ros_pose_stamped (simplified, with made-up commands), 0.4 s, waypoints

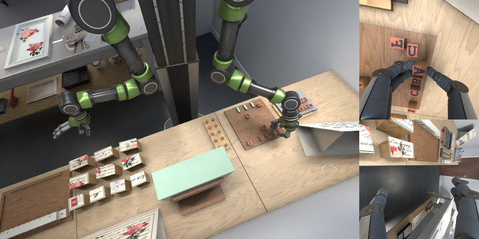R 218 -595 1083, 26 -72 -65, 22 -61 76, 126, tips 0 -75 146, 12 74 147, -12 74 147. L 331 497 909, -3 -1 -100, 97 25 -4, 24, tips 0 22 145, 12 -19 146, -12 -19 147. Base. Camera 611 -22 1799, -46 -2 -89, 15 98 -10
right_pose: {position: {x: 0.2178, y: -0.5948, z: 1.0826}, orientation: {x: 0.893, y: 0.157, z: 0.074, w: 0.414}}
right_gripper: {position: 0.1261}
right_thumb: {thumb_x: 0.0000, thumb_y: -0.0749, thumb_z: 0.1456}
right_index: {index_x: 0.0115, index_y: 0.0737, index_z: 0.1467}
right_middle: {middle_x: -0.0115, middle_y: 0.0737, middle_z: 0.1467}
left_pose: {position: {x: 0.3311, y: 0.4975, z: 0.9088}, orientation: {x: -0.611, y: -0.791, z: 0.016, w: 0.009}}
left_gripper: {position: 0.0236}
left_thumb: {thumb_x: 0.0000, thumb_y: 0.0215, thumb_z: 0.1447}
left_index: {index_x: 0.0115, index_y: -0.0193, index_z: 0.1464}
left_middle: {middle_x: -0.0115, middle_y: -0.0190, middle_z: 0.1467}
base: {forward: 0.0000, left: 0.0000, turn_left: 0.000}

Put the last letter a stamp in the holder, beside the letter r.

right_pose: {position: {x: 0.2178, y: -0.5948, z: 1.0826}, orientation: {x: 0.894, y: 0.157, z: 0.074, w: 0.414}}
right_index: {index_x: 0.0115, index_y: 0.0736, index_z: 0.1468}
right_middle: {middle_x: -0.0115, middle_y: 0.0736, middle_z: 0.1468}
left_pose: {position: {x: 0.2515, y: 0.6186, z: 0.9294}, orientation: {x: -0.633, y: -0.774, z: 0.017, w: 0.005}}
left_gripper: {position: 0.0091}
left_thumb: {thumb_x: 0.0000, thumb_y: 0.0138, thumb_z: 0.1424}
left_index: {index_x: 0.0115, index_y: -0.0135, index_z: 0.1451}
left_middle: {middle_x: -0.0115, middle_y: -0.0135, middle_z: 0.1453}
